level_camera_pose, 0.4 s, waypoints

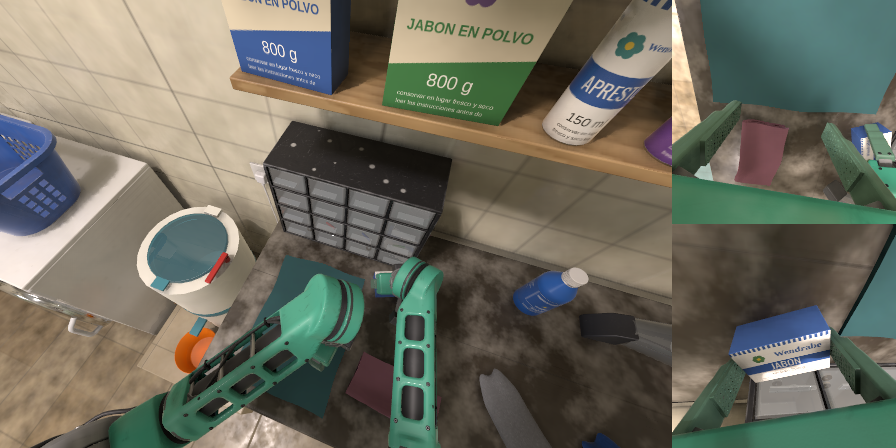R 152 727 267, -1 94 34, -100 0 -2, 90. L -8 627 106, 0 100 0, 48 0 87, 101. Base. Camera 750, 0 85 53, 100 0 0
R538682317499594534400500498090 L498657276500600500548500587101 B500500500

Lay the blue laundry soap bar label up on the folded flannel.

R538670312499594534400500498075
